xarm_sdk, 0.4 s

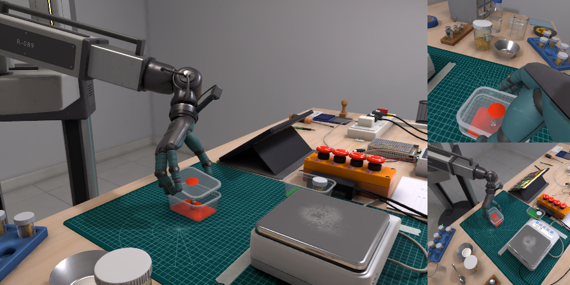R 391 542 73, 35 35 -87, 66 -75 -4, 78, tips 16 1 122, 21 93 122, 4 95 123, -13 95 120, -27 93 103. Camera 1028 499 353, -95 13 -30, 13 99 0
arm.set_servo_cartesian([390.7, 541.9, 73.3, -177.7, -29.9, 40.5])
arm.set_gripper_position(712)
arm.move_thumb(15.5, 1.0, 121.9)
arm.move_index(21.0, 92.8, 121.8)
arm.move_middle(3.6, 95.2, 122.8)
arm.move_ring(-12.6, 95.2, 119.5)
arm.move_little(-27.5, 93.3, 102.6)

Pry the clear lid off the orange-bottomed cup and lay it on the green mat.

arm.set_servo_cartesian([370.0, 546.0, 73.8, -178.9, -28.5, 41.8])
arm.set_gripper_position(580)
arm.move_thumb(14.1, 4.0, 121.9)
arm.move_index(20.9, 91.6, 122.1)
arm.move_middle(4.1, 92.1, 122.8)
arm.move_ring(-12.4, 95.0, 119.6)
arm.move_little(-28.6, 93.3, 102.6)
